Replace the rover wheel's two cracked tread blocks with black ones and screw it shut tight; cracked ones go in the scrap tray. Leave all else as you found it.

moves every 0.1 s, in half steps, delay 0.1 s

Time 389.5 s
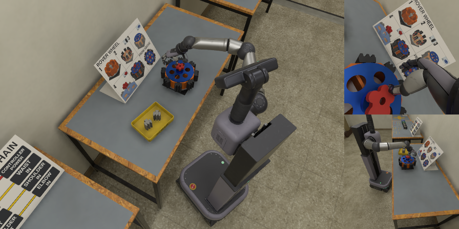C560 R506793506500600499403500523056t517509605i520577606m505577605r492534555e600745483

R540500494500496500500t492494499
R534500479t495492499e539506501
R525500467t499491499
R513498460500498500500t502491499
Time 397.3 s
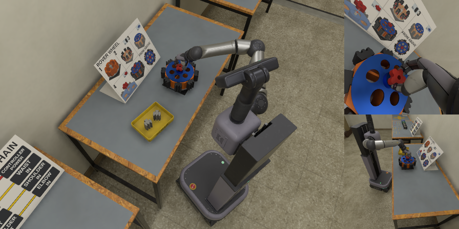C560 R519794500500600499437501578029t512519604i520566605m505556604r492537547e610738481

R497496497502588500500
R497496497502572500500e442486489
R497496497502560500500
R497496497502554500500t511532488
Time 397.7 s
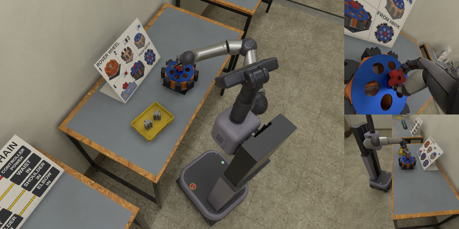C560 R519794500500600500483500598029t508519604i521565605m505556605r492537547e599734479

R499496496500552500500
R499496496500550500500t514532487
R499496496500544500500
R499496496500536500500t516532487
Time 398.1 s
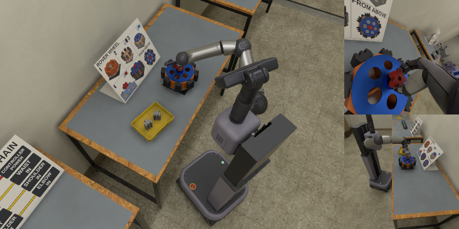C560 R519794500500600500512500599029t505519603i521564605m506557605r492537547e591733477

R499496496500528500500t518532487m499485494e479504497
R499496496500520500500
R499496496500514500500t520533486m498485494
hold
